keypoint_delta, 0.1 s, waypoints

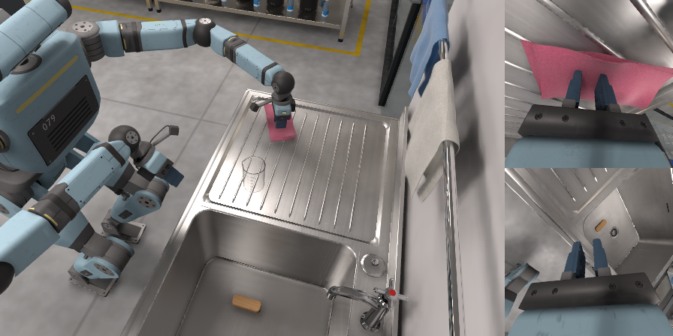R -211 796 633, 61 79 -7, 57 -50 -65, 17. L 105 921 1001, 0 100 0, -11 0 99, 25. Camera 1831, 0 76 65, 100 0 0

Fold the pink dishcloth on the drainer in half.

R501500500499500500499500500 L502502499494500498507500500
